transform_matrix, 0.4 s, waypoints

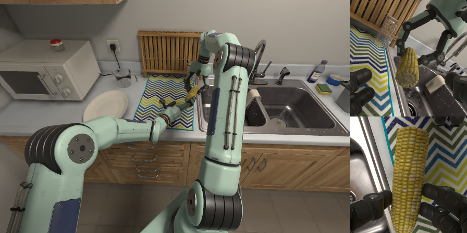R 530 -670 318, 9 17 -98, 89 43 16, 36, tips 0 -33 176, 15 27 178, -15 24 178. L 482 -533 326, 28 -94 -18, -72 -33 62, 105, tips 0 65 176, 15 -63 178, -15 -63 178. Camera 30 -56 891, 51 -47 -71, -68 -73 0
right matrix: -0.448 0.889 0.091 0.530 0.887 0.430 0.169 -0.670 0.111 0.156 -0.981 0.318; gripper: 0.036; thumb: 0.000 -0.033 0.176; index: 0.015 0.027 0.178; middle: -0.015 0.024 0.178
left matrix: 0.641 -0.715 0.278 0.482 0.044 -0.327 -0.944 -0.533 0.766 0.618 -0.178 0.326; gripper: 0.105; thumb: 0.000 0.065 0.176; index: 0.015 -0.063 0.178; middle: -0.015 -0.063 0.178

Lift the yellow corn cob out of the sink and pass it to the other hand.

right matrix: -0.449 0.889 0.088 0.530 0.886 0.431 0.170 -0.670 0.113 0.154 -0.982 0.319; gripper: 0.021; thumb: 0.000 -0.006 0.166; index: 0.015 0.006 0.171; middle: -0.015 0.003 0.170
left matrix: 0.645 -0.720 0.258 0.488 0.019 -0.322 -0.947 -0.554 0.764 0.615 -0.193 0.322; gripper: 0.089; thumb: 0.000 0.055 0.176; index: 0.015 -0.054 0.178; middle: -0.015 -0.054 0.178
